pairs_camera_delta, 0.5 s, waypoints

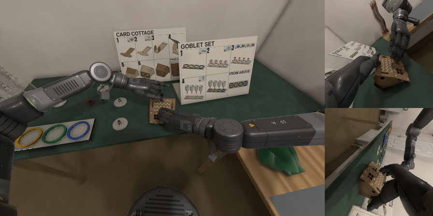R 54 31 486, -10 -35 93, -99 10 -7, 96, tips 15 -13 123, 21 106 124, 4 107 125, -12 107 122, -28 102 103. L -56 -33 523, 34 57 75, -93 30 19, 0, tips 53 -100 82, 30 -102 126, 3 -102 126, -18 -144 98, -40 -122 87. Base. Head 3 40. Camera 472, -1 -64 -77

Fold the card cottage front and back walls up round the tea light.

R: position x=+88 y=-4 z=+19 rotation rx=-1.1 ry=+2.3 rz=+0.2 grip=-1 thumb thumb_x=+0 thumb_y=-1 thumb_z=+0 index index_x=+0 index_y=+0 index_z=+0 middle middle_x=+0 middle_y=+0 middle_z=+0 ring ring_x=+0 ring_y=+0 ring_z=+0 little little_x=-1 little_y=+2 little_z=-1 | L: position x=+1 y=+1 z=+1 rotation rx=-0.1 ry=-0.3 rz=+0.2 thumb thumb_x=+0 thumb_y=-1 thumb_z=+0 index index_x=-1 index_y=+1 index_z=+0 middle middle_x=+4 middle_y=-3 middle_z=-2 ring ring_x=+0 ring_y=+0 ring_z=+0 little little_x=+0 little_y=-1 little_z=-2 | base forward=+0 left=+0 turn_left=+0.0
